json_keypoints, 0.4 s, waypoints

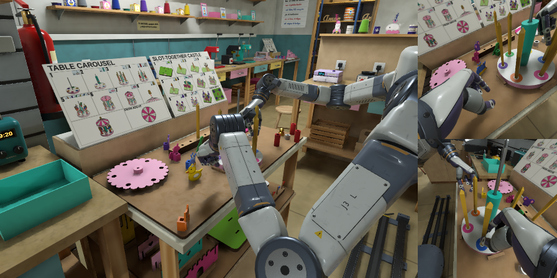R 533 -69 113, -40 26 -88, 55 84 0, 1, tips 15 34 124, 17 54 126, 7 45 63, -10 42 56, -22 42 51. L 504 188 88, -6 -36 -93, -98 18 0, 11, tips 15 -28 125, 15 -65 126, 6 -43 74, -10 -40 66, -22 -39 59. Base. Camera 106 754 471, 57 -72 -39, -78 -62 0
{"right": {"points": [581.5, -100.8, 217.9, 527.5, -77.9, 112.7, 538.9, -60.4, 112.7], "thumb": [15.3, 33.5, 124.3], "index": [17.0, 53.7, 126.2], "middle": [6.6, 45.1, 62.7], "ring": [-10.2, 42.2, 56.0], "little": [-21.9, 42.1, 50.7]}, "left": {"points": [511.7, 231.5, 199.4, 488.9, 190.5, 87.8, 519.2, 184.9, 87.9], "thumb": [15.1, -28.2, 124.8], "index": [15.1, -64.8, 125.6], "middle": [5.9, -43.4, 74.5], "ring": [-10.3, -40.1, 66.2], "little": [-21.7, -39.4, 59.2]}, "base": [0.0, 0.0, 0.000]}

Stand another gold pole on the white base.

{"right": {"points": [580.9, -100.4, 206.0, 527.3, -76.9, 100.8, 538.3, -60.3, 100.8], "thumb": [16.5, 42.6, 121.6], "index": [18.0, 43.9, 122.6], "middle": [6.7, 44.3, 63.2], "ring": [-10.0, 41.6, 56.2], "little": [-21.2, 41.2, 51.0]}, "left": {"points": [511.5, 231.7, 199.4, 488.7, 190.7, 87.8, 518.8, 185.1, 88.0], "thumb": [14.9, -28.4, 124.8], "index": [15.0, -64.5, 125.6], "middle": [5.7, -43.5, 74.7], "ring": [-10.4, -40.2, 66.3], "little": [-21.5, -39.3, 59.2]}, "base": [0.0, -0.2, 0.000]}
